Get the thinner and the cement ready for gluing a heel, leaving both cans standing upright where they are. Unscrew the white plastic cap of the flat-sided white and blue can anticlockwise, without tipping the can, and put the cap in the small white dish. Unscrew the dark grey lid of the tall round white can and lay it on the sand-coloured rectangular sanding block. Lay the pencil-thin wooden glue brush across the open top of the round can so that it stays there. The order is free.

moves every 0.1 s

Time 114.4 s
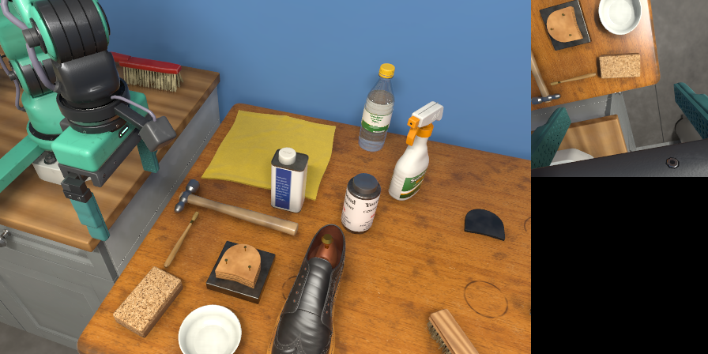C545 R458603344500600500468500405110

hold
R500500500500501500500
R501500501500502500500
R502500502500504500500
R503500504500506500500
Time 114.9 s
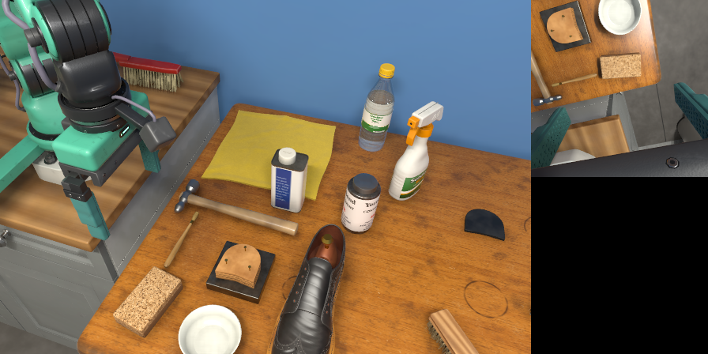C545 R458603344500600500466500406110

R505500506500510500500
R506500507500513500500
R508500509500517500500
R509500511500520500500
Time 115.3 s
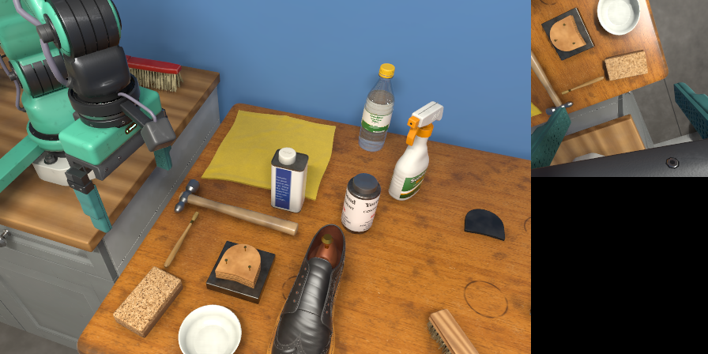C545 R460603347500600500451500413110

R511501513500522500500
R512501515500523500500
R514501516500524500500
R515501518500524500500
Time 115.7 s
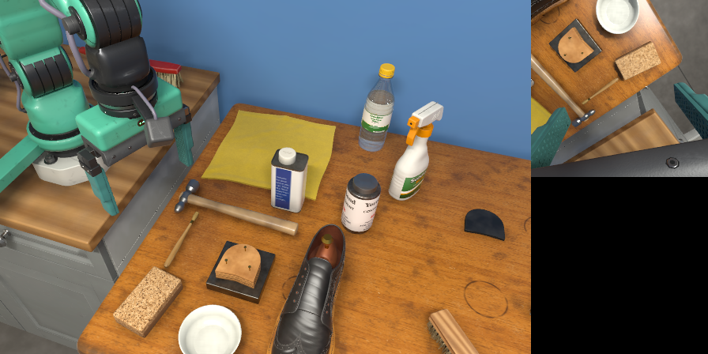C545 R464603352500600500430500429110

R517502520500524500500
R518502522500523500495
R520502525500523500500
R521502527500524500490
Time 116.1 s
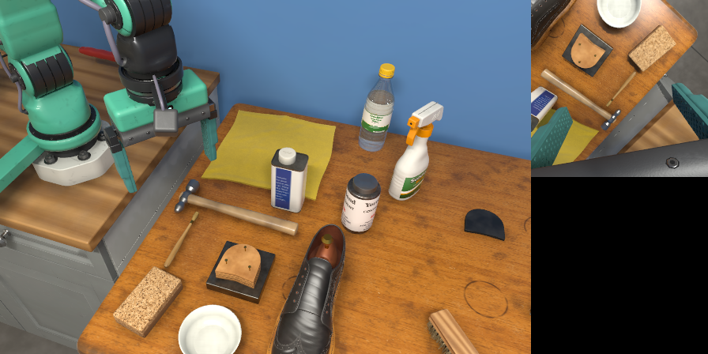C545 R470604359500600500413500450100

R523503528500524500500
R524503529500524500495
R525504530500524500500
R525504530500524500495
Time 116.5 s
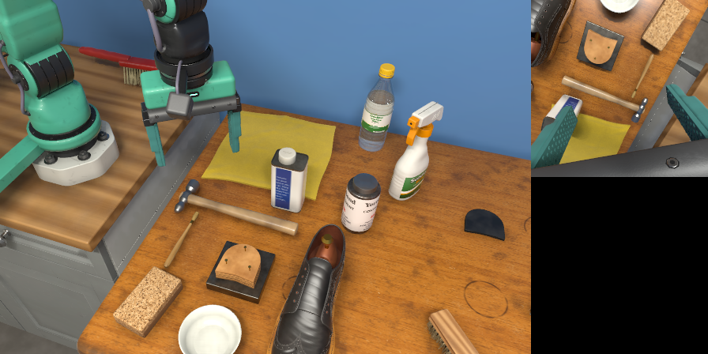C545 R478605369500600500403500475090

R525504530500524500500
R526504530500524500495
R526505530500523500500
R526506531500523500496
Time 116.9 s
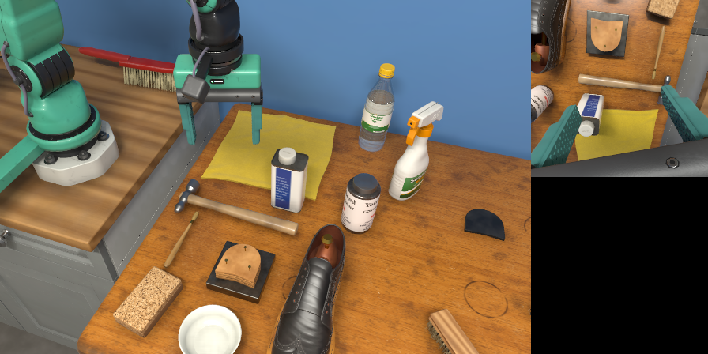C545 R487606379500600500400500502081

R525507530500524500500
R525507530500524500495
R524509530500524500500
R524510530500524500495
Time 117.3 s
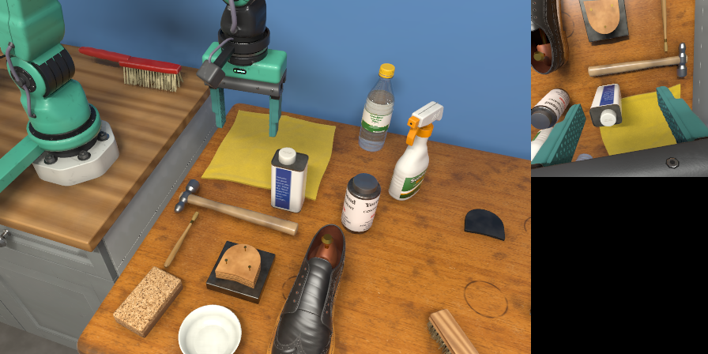C545 R495609389500600500404500529071

R524512529500524500500
R524513528500524500495
R523515527500524499500
R521517525500524499495
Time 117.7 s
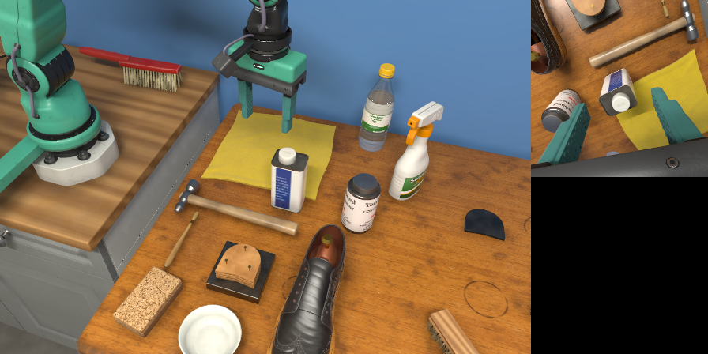C545 R503613398500600500416500554061

R519519523500523500500
R518520520500523500495
R515521517500524500500
R512522514500524499500
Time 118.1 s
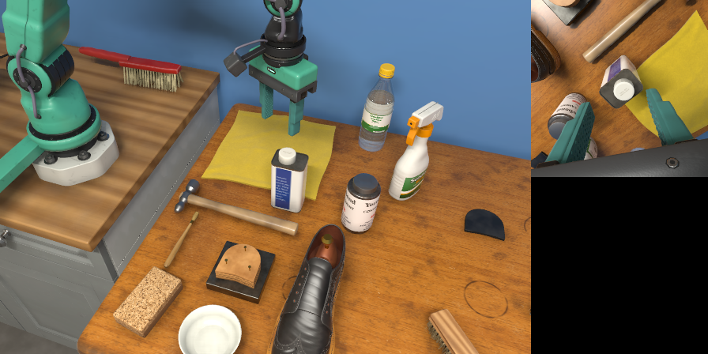C545 R508620405500600500434500575056

R509522511500524500500
R507522509500524500500
R506520507500523500500
R504519505500523500500
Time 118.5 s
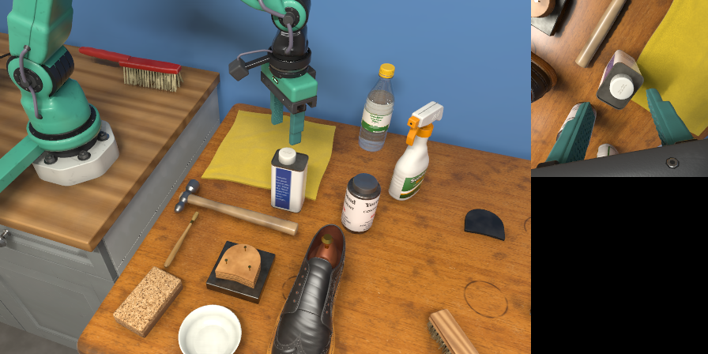C545 R511627408500600500456500590056

R503517503500522500500
R502514501500520500500
R501512501500517500500
R501510500500514499500
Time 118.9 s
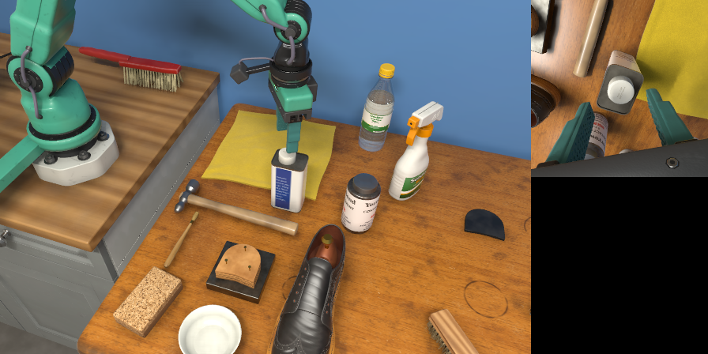C545 R511632408499600500478500597056

R500507500500510499500
R500505500500507500500
R500503500500504500500
hold
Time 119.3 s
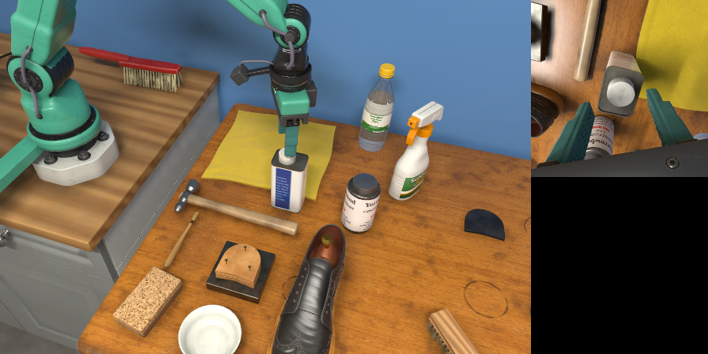C545 R511633408500600500486500599056

R500501500500501500500
hold
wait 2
R500501500
R500503500500500500497
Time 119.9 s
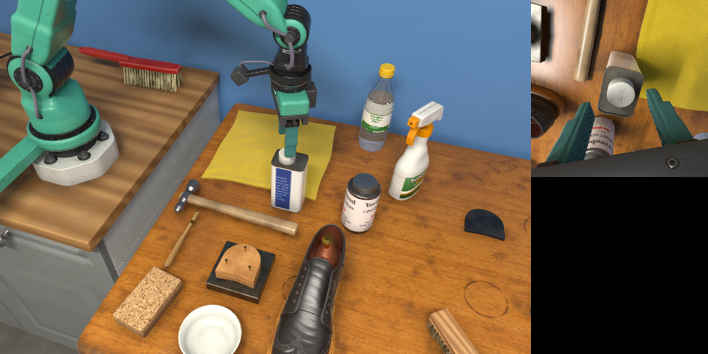C545 R511634408500600500486500599056

R501508500
R501512501
R501515501
R500516501500500500497
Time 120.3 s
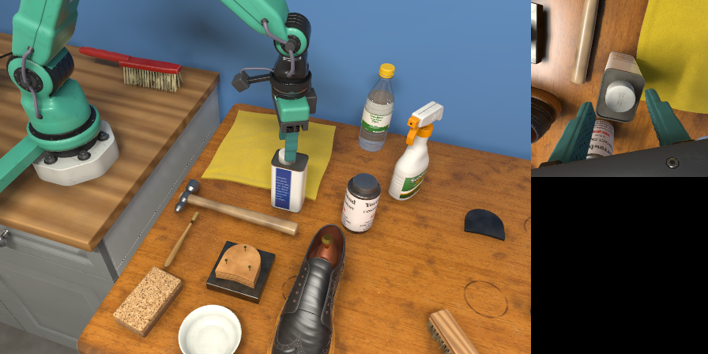C545 R512637409500600500486500599050

R500516500
R500516500
R501512500
R501508500
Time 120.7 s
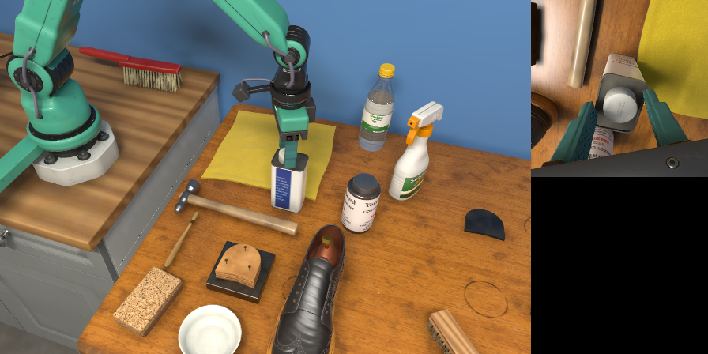C545 R512642409500600500486500599050

hold
R500502500500500500497
R500501500500500500497
R500501500500500500488
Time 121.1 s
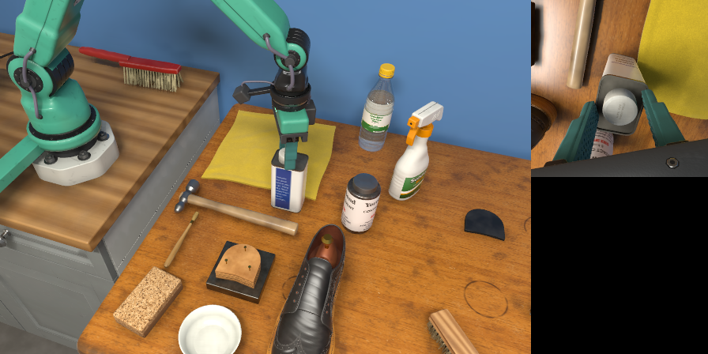C545 R512643409500600500486500599038

hold
hold
hold
R500499500500500500464
hold
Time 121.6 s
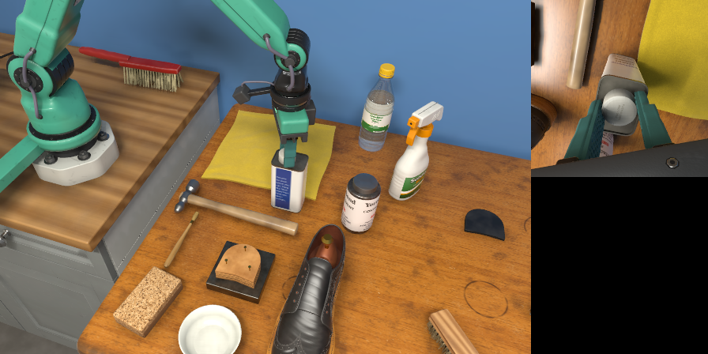C545 R512643409500600500486500599033

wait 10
R500500500
R500503500
R500506500
R500509500
R500510500
hold
hold
hold
hold
hold
hold
hold
R499510500500498500500
R499510500500496500500
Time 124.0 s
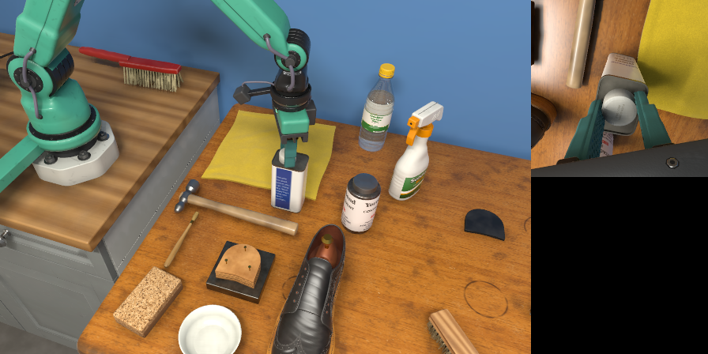C545 R512643409500600500486500599033

R499510500500492500500
R499510500500489500500
R499510501500487500500
R499510501500485501500
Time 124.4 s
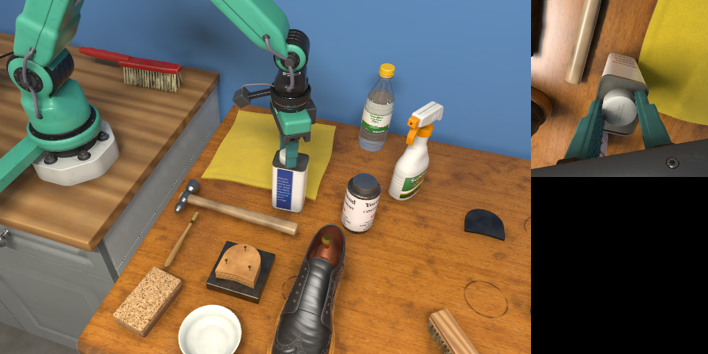C545 R512643408501600500477500597033

R498510501500484501500
R498510501500483501500
R498510501500483501500
R498510501500483501500
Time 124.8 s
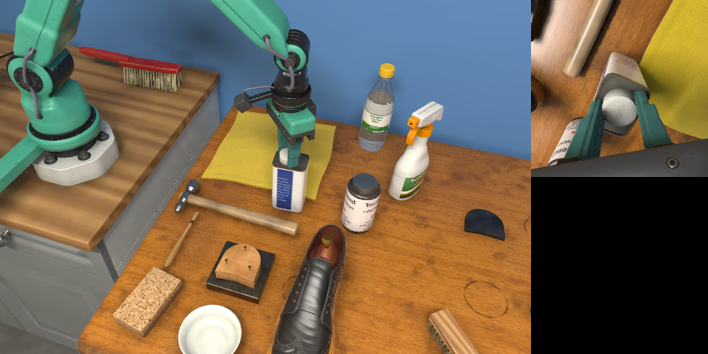C545 R512644408501600500460500592033

R498510501500485501500
R498510501500487501500
R498511501500490501500
hold
